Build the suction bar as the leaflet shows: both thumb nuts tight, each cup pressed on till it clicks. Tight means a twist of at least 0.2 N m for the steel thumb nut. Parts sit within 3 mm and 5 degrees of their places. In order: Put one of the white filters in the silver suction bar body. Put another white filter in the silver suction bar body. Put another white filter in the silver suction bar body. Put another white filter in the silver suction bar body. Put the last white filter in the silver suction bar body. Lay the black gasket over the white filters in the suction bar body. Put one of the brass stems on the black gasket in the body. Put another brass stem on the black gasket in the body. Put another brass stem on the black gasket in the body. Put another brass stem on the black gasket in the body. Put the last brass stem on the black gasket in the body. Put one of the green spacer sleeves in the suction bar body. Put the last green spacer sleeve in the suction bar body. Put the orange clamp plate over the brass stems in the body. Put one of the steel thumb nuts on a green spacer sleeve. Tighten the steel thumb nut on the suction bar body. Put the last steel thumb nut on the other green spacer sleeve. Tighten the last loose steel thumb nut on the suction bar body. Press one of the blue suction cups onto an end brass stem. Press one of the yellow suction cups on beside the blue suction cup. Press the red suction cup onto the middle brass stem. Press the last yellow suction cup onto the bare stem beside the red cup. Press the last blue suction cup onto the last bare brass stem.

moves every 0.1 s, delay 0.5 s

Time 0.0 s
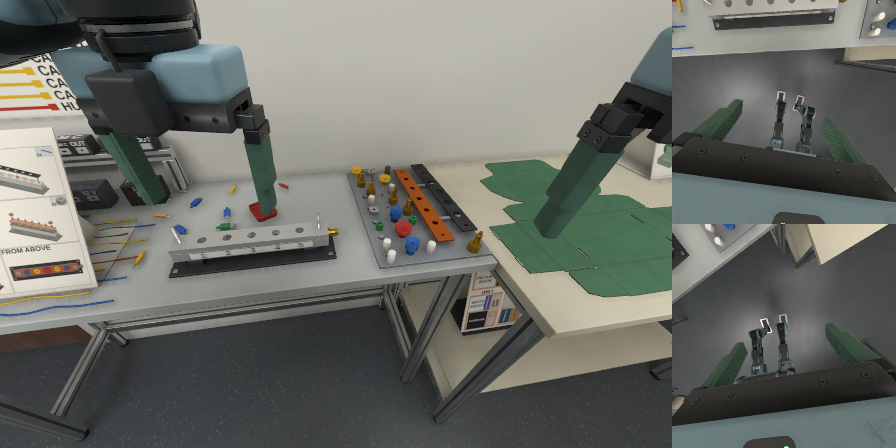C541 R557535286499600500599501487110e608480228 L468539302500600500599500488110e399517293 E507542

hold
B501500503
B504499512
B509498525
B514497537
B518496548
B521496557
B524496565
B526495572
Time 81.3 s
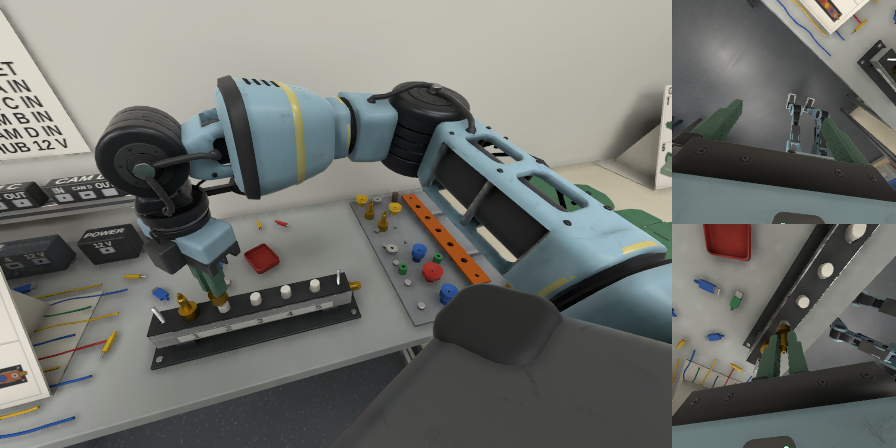C540 R454581308499600499589500454012e527531334 L400539234500600501577500564110e381519168 E460540

R501507501
R500505500
R500506500
R500508499
R500508500
R500507500
hold
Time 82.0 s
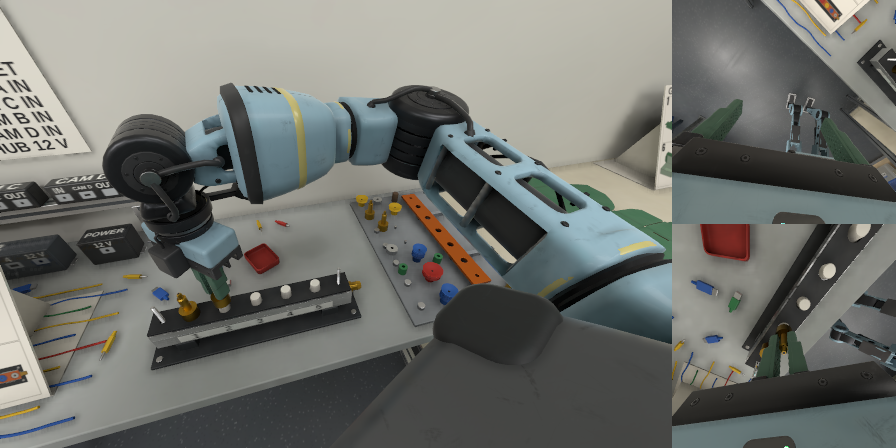C540 R454583309499600499589500454012e527532335 L400539234500600500577500564110e381519168 E460540

hold
R500501500500500499514
R500501500500500499510
hold
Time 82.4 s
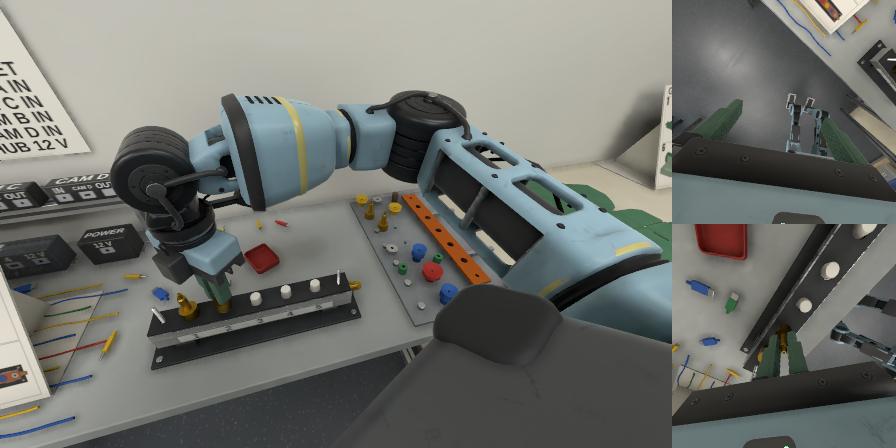C540 R454586309500600499589500454012e527534335 L400539234500600501577500564110e381519168 E460540

hold
R500497500
R500484500
R502470502
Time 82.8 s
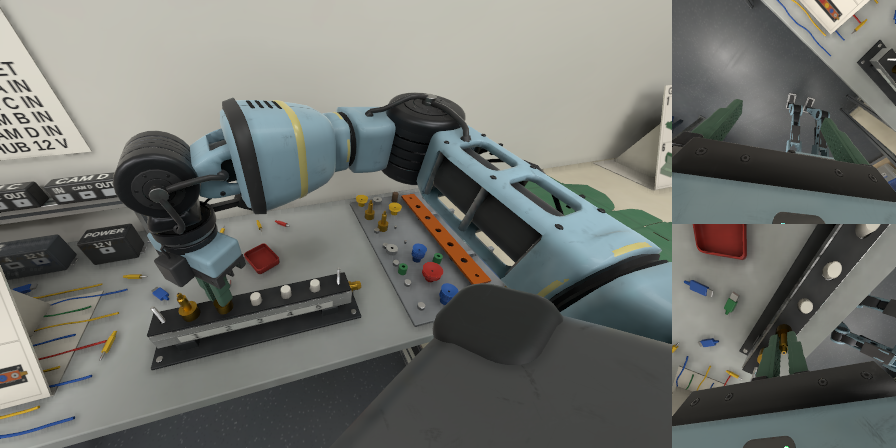C540 R454587309500600499589499454020e527534335 L400539234500600501577500564110e381520168 E460540

R512466511
R524471521
R535483530
R540494535e545498510
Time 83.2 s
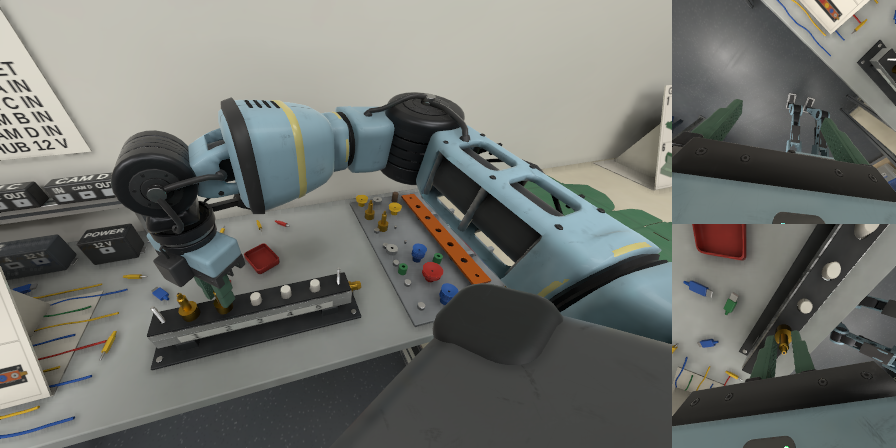C540 R454586309500600499589499454022e527534335 L400539234500600500577500564110e381519168 E460540

R541500537
R542501537
R542502536
R542502536
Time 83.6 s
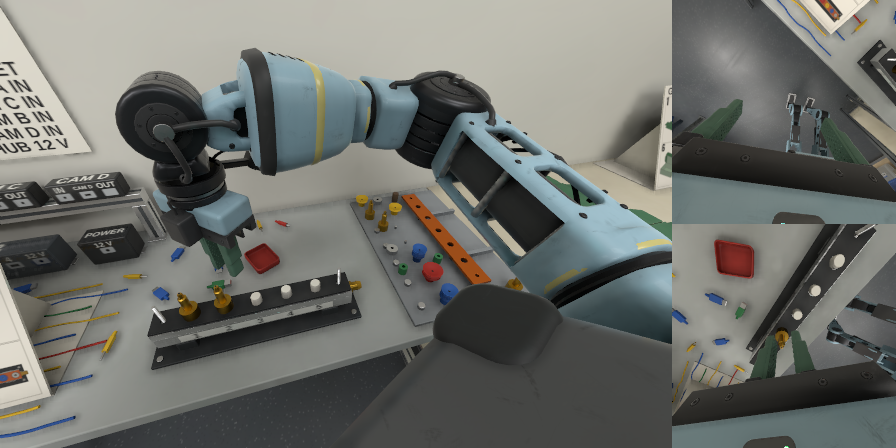C540 R461573315500600499589500454022e533529336 L400539234500600501577499564110e381520168 E460540

R541502536501501500500
R541502537e539505496
R542502537e538504494
R542502536e534505493
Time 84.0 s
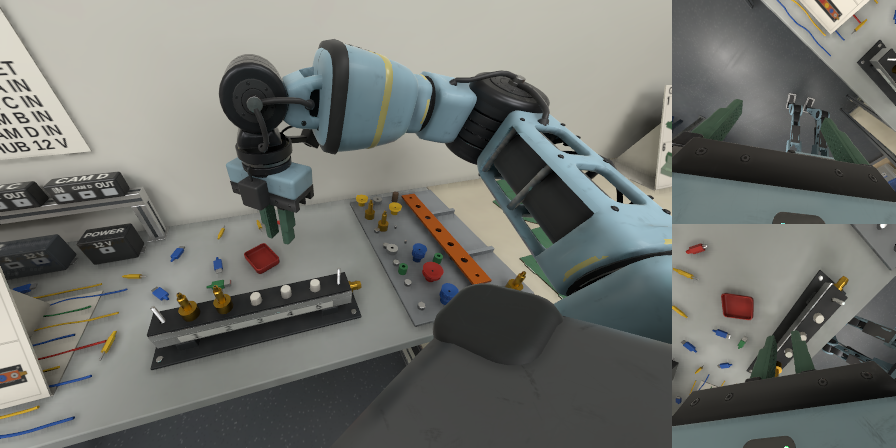C540 R479573330500600499589500454022e553530339 L400539234500600501577499564110e381519168 E460540

R542503536e532506492
R541503536e528506492
R541506536e525507492
R540512535e523506491
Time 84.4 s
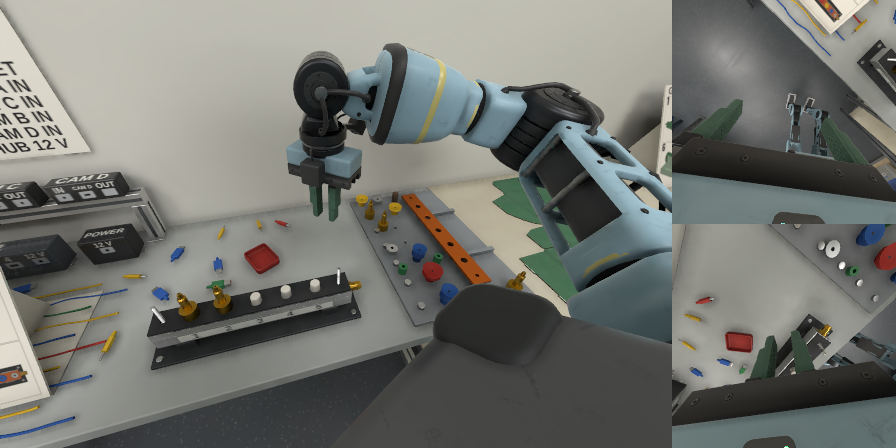C540 R499574348499600500589501453022e575534338 L400539234500600501577499564110e381519168 E460540

R534521530e519508494
R527529524
R516531513
R506525505
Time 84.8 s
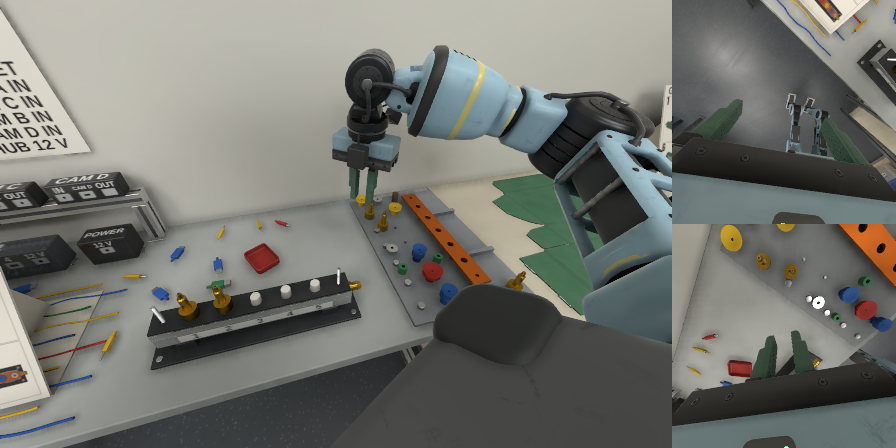C540 R515575361499600500589501453022e585536336 L400539234500600501577499564110e381520168 E460540

R500516500
R499508500
hold
R500501500
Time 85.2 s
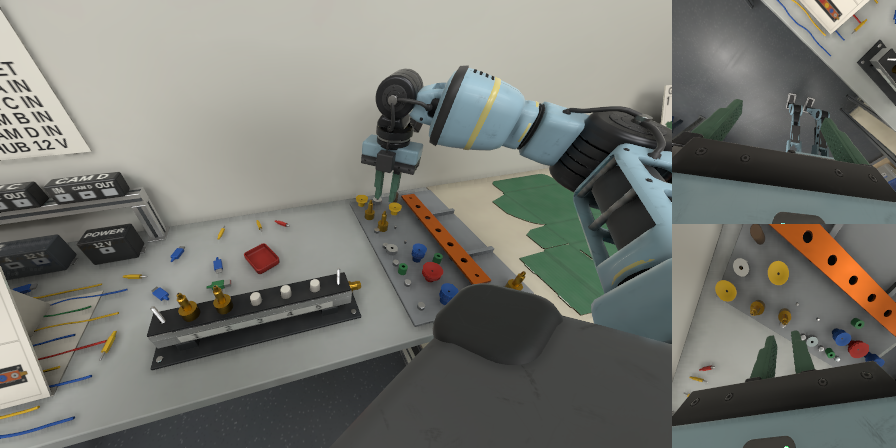C540 R529587373499600500588501453022e594540332 L400539234500600501577500564110e381520168 E460540

hold
hold
hold
R500510499
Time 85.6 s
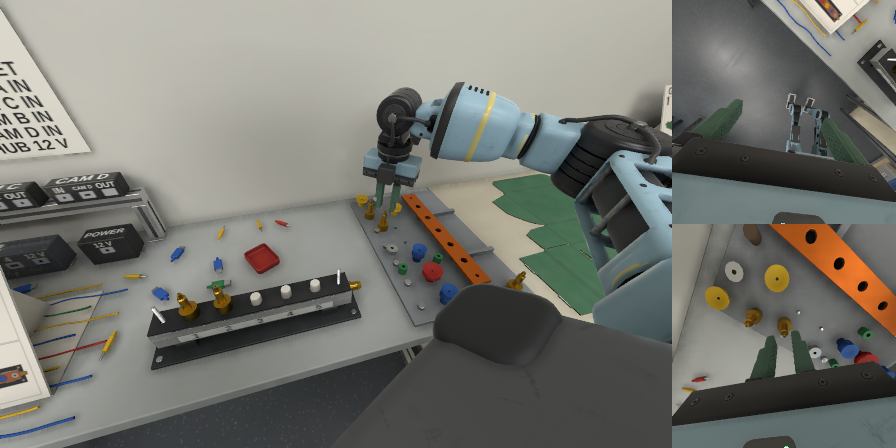C540 R529591374499600500588501453022e594542332 L400539234500600501577500564110e381519168 E460540

R500520499499501501500
R501523499
R501519500
R500512500
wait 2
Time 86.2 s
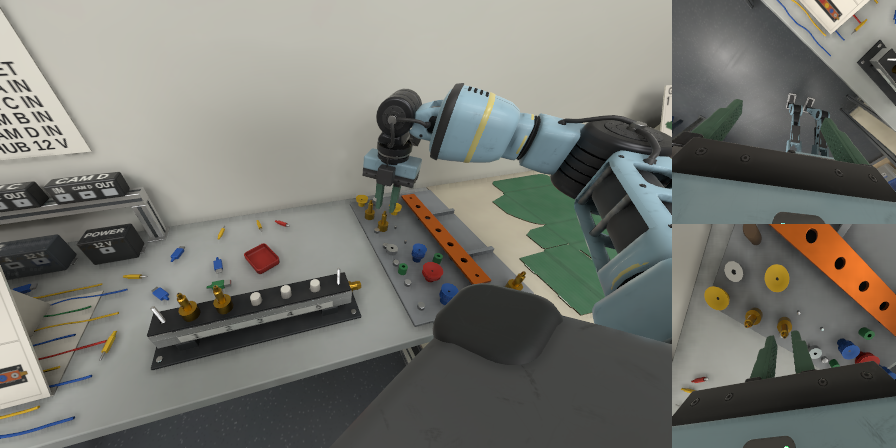C540 R529593374499600500588501453022e594542332 L400539234500600501577500564110e381519168 E460540

R500500500500500500485
hold
hold
hold
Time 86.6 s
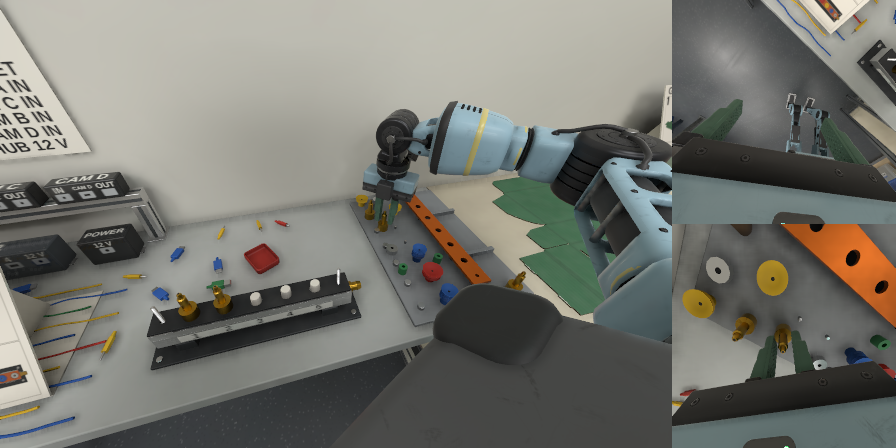C540 R529601373499600499588501452022e595544332 L400539234500600501577500564110e381519168 E460540

hold
hold
R500488500
R500474500
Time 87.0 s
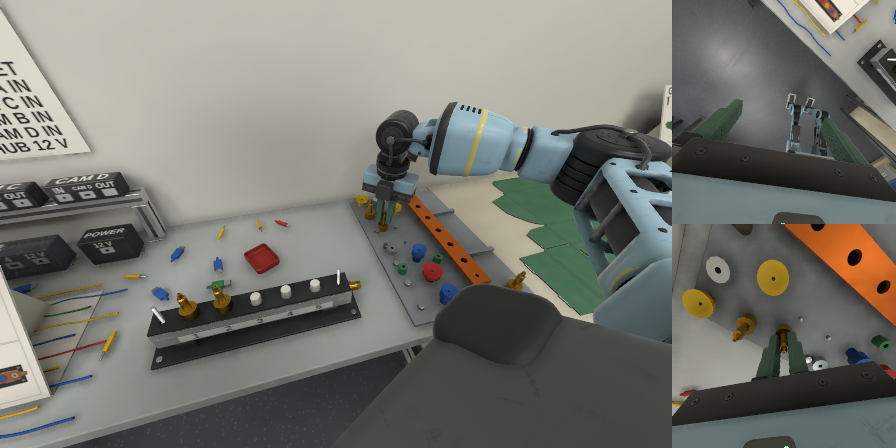C540 R529601373498600499588501452012e595544332 L400539234500600501577500564110e381519168 E460540

R499459500
R498452499
R493451495e494484503
R487458488e491485502
R477471477e486487505
R468484468500499499500
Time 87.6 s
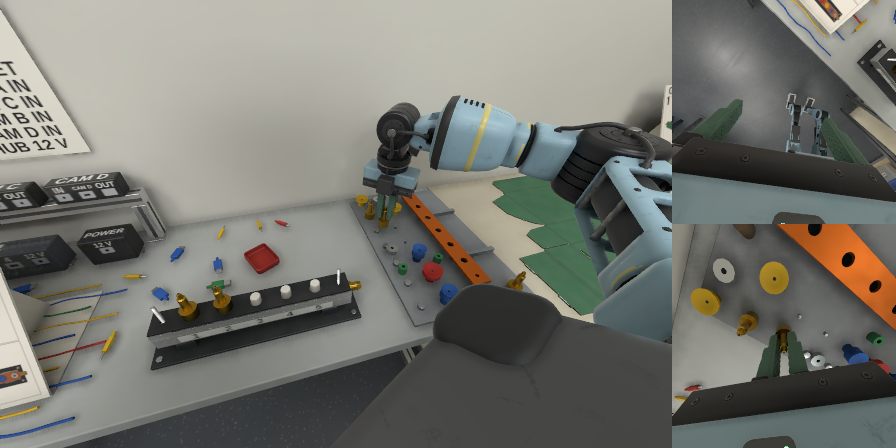C540 R529596373498600500588501453012e595543332 L400539234500600500577500564110e381519168 E460540

R463491464
R463495463
R463497463
R463496464e472492507
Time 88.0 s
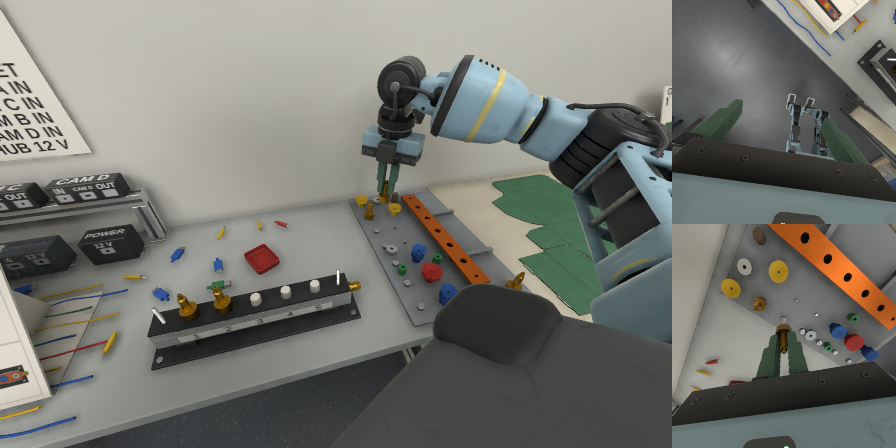C540 R525575370498600500588501453012e591537333 L400540234500600500577500564110e381520168 E460540

R463496464e471490506
R462496463e468489505
R463496463499499500500
R463496463
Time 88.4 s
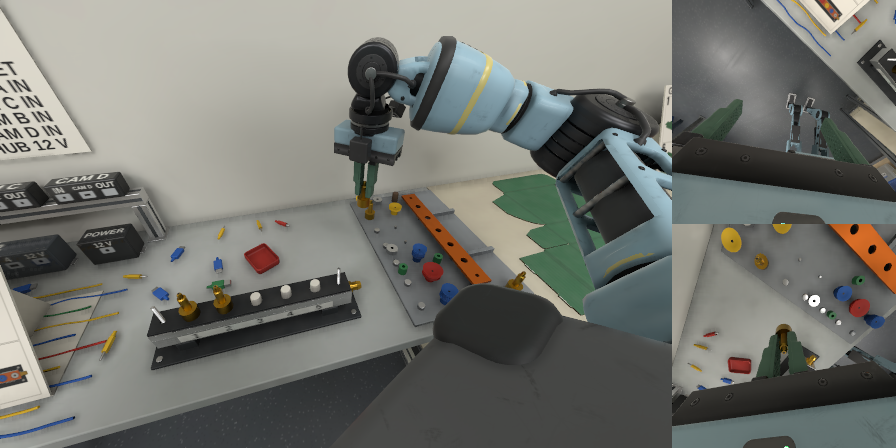C540 R512571356499600500588501453012e584535336 L400539234500600501577500564110e381519168 E460540

R462496463
R463497464
R463498463
R465502465e460491494
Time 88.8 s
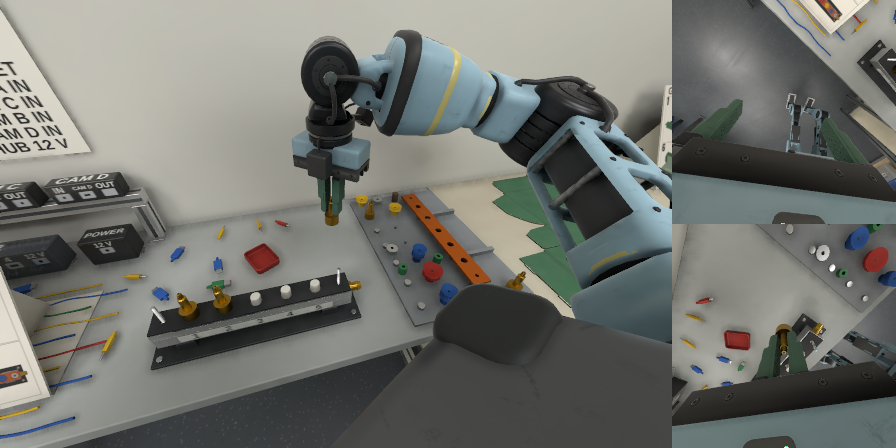C540 R496569341499600500588501453012e571531338 L400539234500600500577500564110e381519168 E460540

R472514472e467499495
R479525480e478508498
R490528490
R497523497500499500500
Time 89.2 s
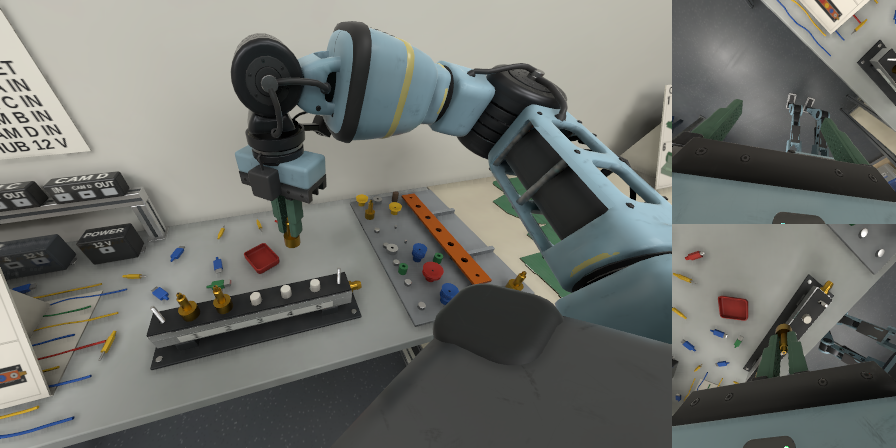C540 R480568325500600499589500454012e554527339 L400539234500600500577500564110e381519168 E460540

R500514500
R501507500
R501503500
hold
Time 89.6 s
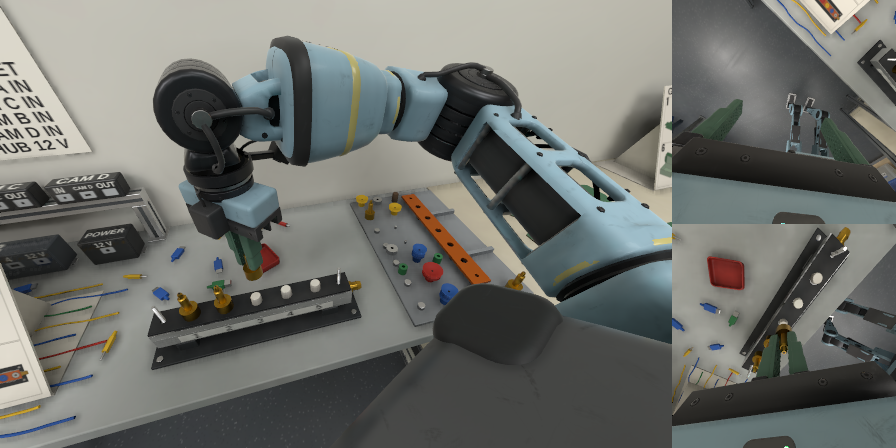C540 R467575312500600499589499454012e539529338 L400539234500600500577500564110e381520168 E460540

hold
R500500500
hold
hold
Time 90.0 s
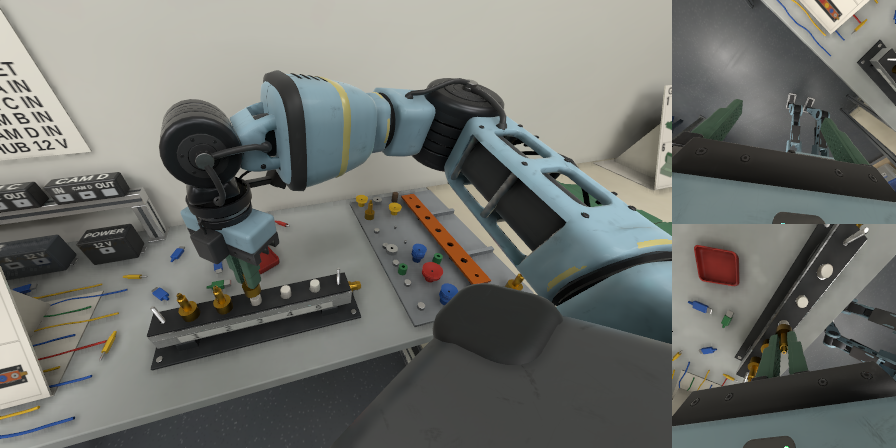C540 R466581312500600499589500455012e539531338 L400539234500600500577500564110e381520168 E460540

R499504500
R499507500
R500507500
R500505501
R500506501
R500507500
